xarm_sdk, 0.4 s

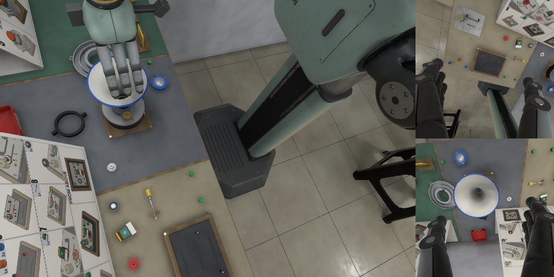R 516 -43 308, 0 0 -100, 0 100 0, 126, tips 0 -75 145, 23 74 147, 0 74 147, -23 74 147. L 495 471 334, 12 -8 -99, 25 -96 11, 126, tips 0 76 145, 23 -74 147, 0 -74 147, -23 -74 147. Base. Camera 550 296 766, -30 -26 -92, -92 35 20
right.set_servo_cartesian([515.7, -43.0, 307.8, -179.8, -0.1, 180.0])
right.set_gripper_position(850)
right.move_thumb(0.0, -75.3, 145.1)
right.move_index(23.0, 73.6, 146.7)
right.move_middle(0.0, 73.6, 146.7)
right.move_ring(-23.0, 73.6, 146.7)
left.set_servo_cartesian([494.5, 470.8, 334.4, 173.6, -5.3, 14.9])
left.set_gripper_position(850)
left.move_thumb(0.0, 75.7, 144.9)
left.move_index(23.0, -74.1, 146.5)
left.move_middle(0.0, -74.1, 146.5)
left.move_ring(-23.0, -74.1, 146.5)
base.move(0.0, 0.0, 0.0)

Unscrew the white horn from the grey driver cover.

right.set_servo_cartesian([515.6, -43.2, 307.8, -179.8, -0.1, 180.0])
left.set_servo_cartesian([476.1, 502.1, 278.9, 162.2, -6.8, 31.1])
base.move(0.1, 0.1, 0.0)
